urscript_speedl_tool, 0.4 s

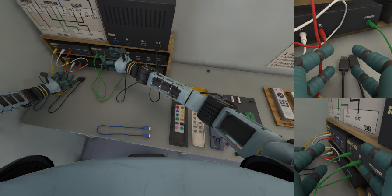R -191 414 470, -83 3 56, 56 0 83, 49, tips 19 -33 131, 19 33 131, -19 33 131, -19 -33 131. L -451 559 455, 51 31 80, 84 0 -54, 24, tips 19 20 131, 19 -20 131, -19 -20 132, -19 20 131. Base. Head 0 60. Camera 1414, 0 87 49, 100 0 0

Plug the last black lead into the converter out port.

speedl(in_tool([0.000, 0.000, 0.000, 0.00, 0.00, 0.00]), a=5) # right
rq_move(142) # right
set_thumb([0.000, 0.000, 0.000]) # right
set_index([0.000, 0.000, 0.000]) # right
set_middle([0.000, 0.000, 0.000]) # right
set_ring([0.000, 0.000, 0.000]) # right
speedl(in_tool([-0.023, -0.004, 0.012, -0.06, -0.04, 0.02]), a=5) # left
rq_move(200) # left
set_thumb([0.000, 0.000, 0.000]) # left
set_index([0.000, 0.000, 0.000]) # left
set_middle([0.000, 0.000, 0.000]) # left
set_ring([0.000, 0.000, 0.000]) # left
set_base([0.000, 0.000, 0.000])
set_head([0.00, 0.00])
